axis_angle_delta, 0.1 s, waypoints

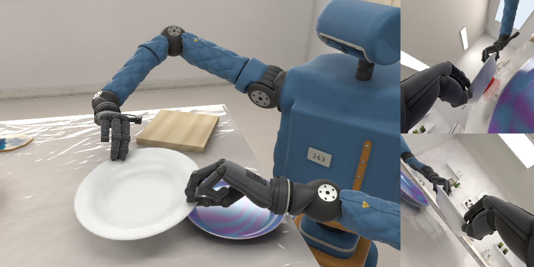R 576 -384 95, 61 55 -57, 20 59 78, 0, tips 17 41 122, 24 58 124, 6 53 122, -14 43 56. L 593 -162 95, 51 -66 -55, -4 62 -79, 0, tips 17 -41 121, 25 -58 124, 6 -54 122, -14 -43 56. Camera 982 119 499, -72 -50 -49, -57 82 0

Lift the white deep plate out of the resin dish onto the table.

right position: 3.2 -2.9 0.0; rotation: -0.20 0.93 -0.32 0.8; gripper: 0.0; thumb: 0.3 3.1 -1.7; index: -0.1 -1.7 -0.7; middle: 0.0 -0.8 -0.4; ring: 0.0 0.0 0.0
left position: 3.1 -3.0 -0.2; rotation: 0.73 0.57 -0.37 0.7; thumb: 0.2 -2.8 -1.5; index: -0.1 1.9 -0.8; middle: 0.0 0.5 -0.2; ring: 0.0 0.0 0.0
